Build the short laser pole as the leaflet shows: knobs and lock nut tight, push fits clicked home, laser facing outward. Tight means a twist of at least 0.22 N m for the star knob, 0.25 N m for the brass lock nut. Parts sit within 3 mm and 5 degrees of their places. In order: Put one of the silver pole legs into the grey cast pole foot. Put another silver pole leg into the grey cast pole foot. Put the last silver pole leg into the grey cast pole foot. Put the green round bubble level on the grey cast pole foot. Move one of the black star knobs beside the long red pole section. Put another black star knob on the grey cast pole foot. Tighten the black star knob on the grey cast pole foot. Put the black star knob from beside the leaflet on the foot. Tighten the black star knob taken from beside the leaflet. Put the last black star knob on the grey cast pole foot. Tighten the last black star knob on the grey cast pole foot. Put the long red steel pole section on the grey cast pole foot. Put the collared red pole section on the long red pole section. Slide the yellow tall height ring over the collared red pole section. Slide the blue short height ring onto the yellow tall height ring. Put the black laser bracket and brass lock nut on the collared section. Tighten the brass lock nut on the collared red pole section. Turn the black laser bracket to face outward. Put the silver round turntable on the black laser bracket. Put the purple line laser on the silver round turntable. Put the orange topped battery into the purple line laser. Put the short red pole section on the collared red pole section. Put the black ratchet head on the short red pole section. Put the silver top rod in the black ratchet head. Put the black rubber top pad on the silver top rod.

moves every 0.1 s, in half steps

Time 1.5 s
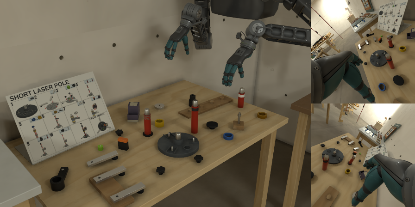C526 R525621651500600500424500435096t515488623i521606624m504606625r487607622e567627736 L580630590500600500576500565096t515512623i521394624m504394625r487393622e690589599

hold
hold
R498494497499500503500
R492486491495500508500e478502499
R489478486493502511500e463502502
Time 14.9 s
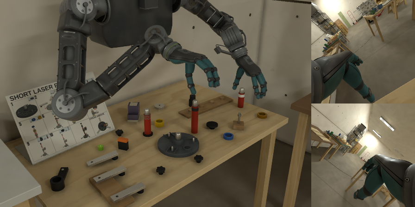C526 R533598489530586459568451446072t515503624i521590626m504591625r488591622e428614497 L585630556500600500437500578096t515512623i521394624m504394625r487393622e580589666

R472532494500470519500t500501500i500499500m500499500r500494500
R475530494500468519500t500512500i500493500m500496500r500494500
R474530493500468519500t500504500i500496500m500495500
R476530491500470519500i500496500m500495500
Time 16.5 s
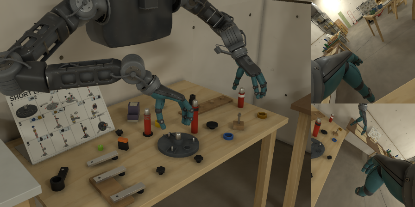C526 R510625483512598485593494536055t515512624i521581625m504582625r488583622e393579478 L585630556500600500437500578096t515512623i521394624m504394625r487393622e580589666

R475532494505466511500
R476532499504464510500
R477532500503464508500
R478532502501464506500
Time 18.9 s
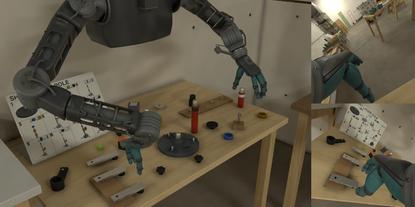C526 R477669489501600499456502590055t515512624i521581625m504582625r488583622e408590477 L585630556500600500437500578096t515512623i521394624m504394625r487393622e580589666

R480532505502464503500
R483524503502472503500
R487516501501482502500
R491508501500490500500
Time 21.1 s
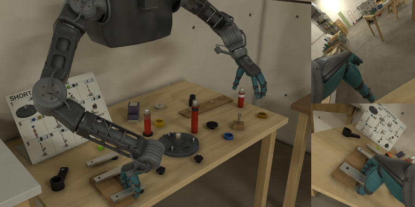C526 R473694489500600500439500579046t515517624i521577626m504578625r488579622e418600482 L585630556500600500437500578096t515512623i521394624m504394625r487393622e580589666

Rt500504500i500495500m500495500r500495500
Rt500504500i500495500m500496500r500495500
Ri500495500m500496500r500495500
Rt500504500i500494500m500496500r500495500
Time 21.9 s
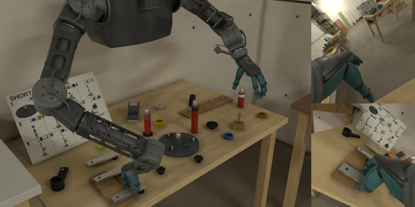C526 R473694489500600500439500579027t515525624i521567625m504567625r488566622e418600482 L585630556500600500437500578096t515512623i521394624m504394625r487393622e580589666

Rt500499500m500496500r500495500
Rm500496500r500499500
Rt500507499i500497499m500499500r500498499
Rt501520495i500490497m500497498r500497499
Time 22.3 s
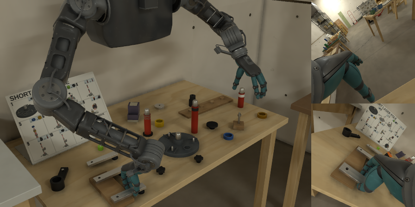C526 R473694489500600500439500579025t515526624i521566625m504565625r487564622e417600482 L585630556500600500437500578096t515512623i521394624m504394625r487393622e580589666

Rt502530490i499485495m500494497r500496499
Rt503530489i499484495m500491497r500495498
R500496500i499483495m500491497r501495498
R501476502t502529489i500482494
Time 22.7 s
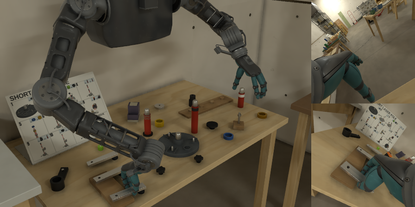C526 R473693489500600500439500579022t517528624i520566625m503564625r488563621e417600482 L585630556500600500437500578096t515512623i521394624m504394625r487393622e580589666

R505452504t501529489
R522436520500504500500r500497499
R542432537502510499500
R560446555502514499500e521502496
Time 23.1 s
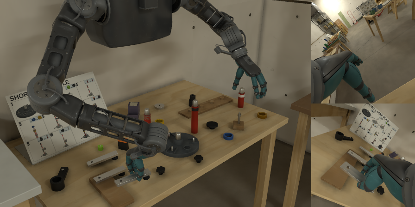C526 R480679494500600500443500582022t517528624i521566625m503564625r487563621e415597480 L585630556500600500437500578096t515512623i521394624m504394625r487393622e580589666

R569466565500514500500
R573480572500516500500
R574488577500518500500t500529489
R571494576500516500500
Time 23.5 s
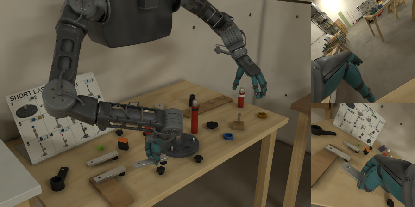C526 R495675510500600499453501589022t517528624i521566625m503564625r487563621e425602482 L585630556500600500437500578096t515512623i521394624m504394625r487393622e580589666

R572498573502516499500
R572498573502516499500
R573498572500516500500
R576500573500518500500
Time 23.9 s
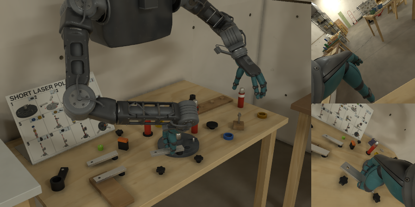C526 R511675526500600500465500594022t516528624i521566625m503564625r487563621e437608489 L585630556500600500437500578096t515512623i521394624m504394625r487393622e580589666

R576498573500518500500t499529489
R574498574500516500500
R573500575502516499500
R573502575501516497500
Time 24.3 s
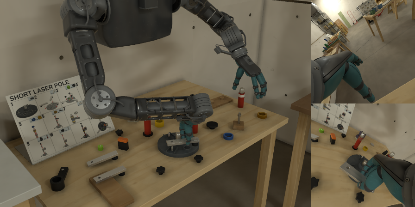C526 R527675543499600500477500597022t515528624i521566625m503564625r487563621e451612498 L585630556500600500437500578096t515512623i521394624m504394625r487393622e580589666

R570504574499514498500
R566506576499512498500
R561510580500510500500
R556516583500506500500e564492545
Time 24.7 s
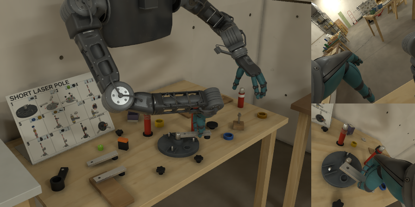C526 R542678560499600500485500599022t515528624i521565625m503564625r487563621e464614509 L585630556500600500437500578096t515512623i521394624m504394625r487393622e580589666

R552520583501504497500e569478532
R542516563e559474522
R529512543500502500500e544480517
R514506522500502500500e521490508
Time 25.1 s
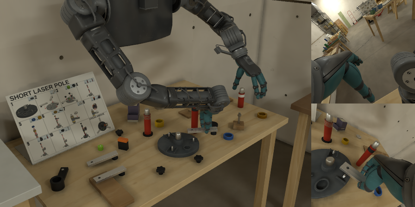C526 R550681573499600500487500599022t515528624i521565625m503564625r487563621e477609516 L585630556500600500437500578096t515512623i521394624m504394625r487393622e580589666

Re504496500
hold
hold
R500500500
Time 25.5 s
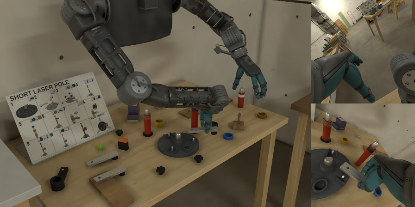C526 R550681573500600500487500599022t515528624i521565625m503564625r487563621e478609516 L585630556500600500437500578096t515512623i521394624m504394625r487393622e580589666

R502504499
R502510499
R503510501
R504510500
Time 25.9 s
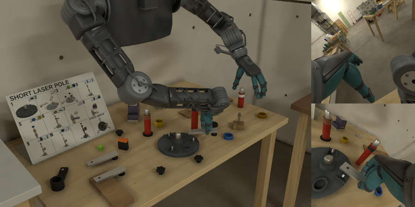C526 R550683573500600500487500599022t515528624i521565625m503564625r487563621e479609517 L585630556500600500437500578096t515512623i521394624m504394625r487393622e580589666

R503510498500498500500
R502510496
R502510496
R503510498
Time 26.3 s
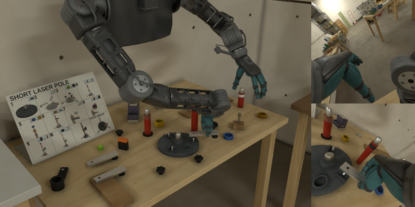C526 R551685572500600500486500599022t515528624i521565625m503564625r487563621e480609518 L585630556500600500437500578096t515512623i521394624m504394625r487393622e580589666

R504510500
R503510501
R502510499
R501510497t499529489m501491496
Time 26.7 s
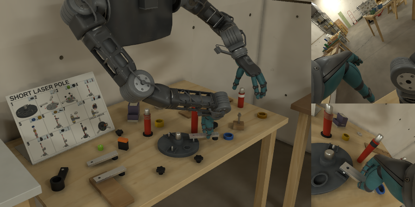C526 R551688572500600500486500599022t515528624i521565625m503564625r487563621e480609520 L585630556500600500437500578096t515512623i521394624m504394625r487393622e580589666

R502508499
R502510499
R500510500
R500510500
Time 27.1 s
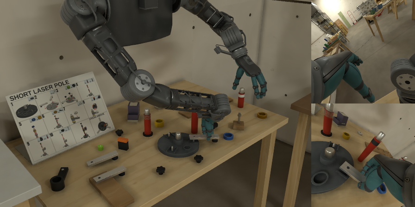C526 R551690572500600500486500599022t515528624i521565625m504565625r487564621e481609521 L585630556500600500437500578096t515512623i521394624m504394625r487393622e580589666

R500510500
R501512502
R501512502
R502512499
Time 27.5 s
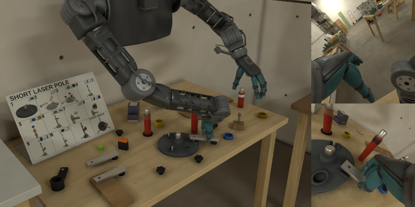C526 R551692572500600500486500599022t515528624i521565625m504565625r487562621e481609523 L585630556500600500437500578096t515512623i521394624m504394625r487393622e580589666

R502500499r500498500
hold
hold
hold
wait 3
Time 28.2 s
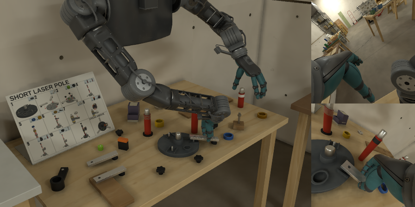C526 R551692572500600500486500599022t514528624i521565625m504565625r487562621e481609523 L585630556500600500437500578096t515512623i521394624m504394625r487393622e580589666

R500498500500500496500
R500496500502500492500
R497496499501498490500t502529489m501490496
R496496500502500487500
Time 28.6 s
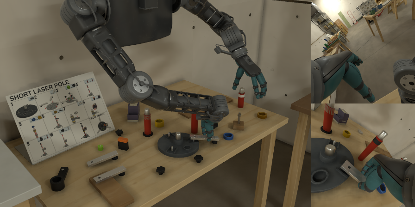C526 R552691572505600500486501599022t513528624i521565625m504565625r487563621e479610520 L585630556500600500437500578096t515512623i521394624m504394625r487393622e580589666

R497494502502500487500
R498494501502500487500
R498494501502500487500
R497496499501500490500
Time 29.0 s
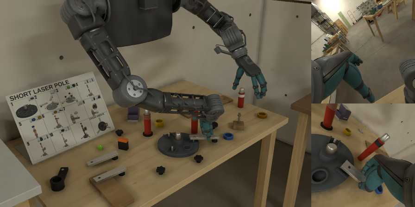C526 R551690572514599501486501599022t513528624i521565625m505565625r487563621e474612517 L585630556500600500437500578096t515512623i521394624m504394625r487393622e580589666

R497500499499500491500t504529489r501497499
R498504501500500493500
R498508501
R500508500
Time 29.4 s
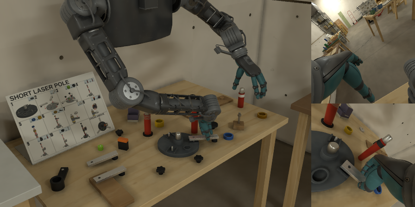C526 R551691572519598501486501599022t515528624i521565625m505565625r488562621e471613516 L585630556500600500437500578096t515512623i521394624m504394625r487393622e580589666

R502506499
Rr500499500
hold
R500500500
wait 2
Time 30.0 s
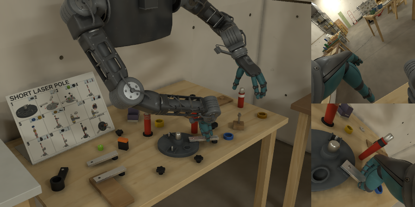C526 R551692572519598501486501599022t515528624i521565625m505565625r488562621e471613516 L585630556500600500437500578096t515512623i521394624m504394625r487393622e580589666

hold
R500502500
hold
R500504500
R500506500
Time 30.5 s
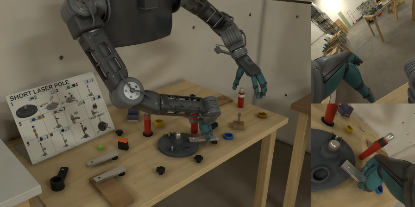C526 R551692572519598501486501599022t515528624i521565625m505565625r488562621e471613517 L585630556500600500437500578096t515512623i521394624m504394625r487393622e580589666

R500506500t504529489m500489495
R501504502
R501504502
R500506500
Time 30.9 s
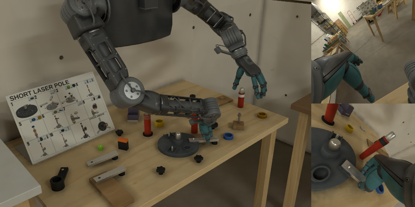C526 R551693572519598501486501599022t515528624i521565625m505565625r488562621e472613517 L585630556500600500437500578096t515512623i521394624m504394625r487393622e580589666

R498506501
R500500500
hold
hold
